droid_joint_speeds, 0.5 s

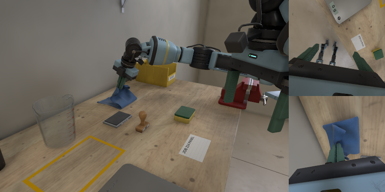R joints 118 61 -81 54 -109 81 -52, 608 -650 86, 27 -26 -93, -65 66 -38, 3. L joints 129 -2 -65 81 99 -115 88, 428 -60 238, 0 0 -100, 0 -100 0, 110. Torso joints 398. Camera 718 202 403, -24 -88 -40, -97 26 2

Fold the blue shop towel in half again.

[-0.16, -0.05, -0.02, -0.14, -0.09, -0.39, 0.00, 1.00, 0.00, 0.00, 0.00, 0.00, 0.00, 0.00, 0.00, 0.00, 0.000]
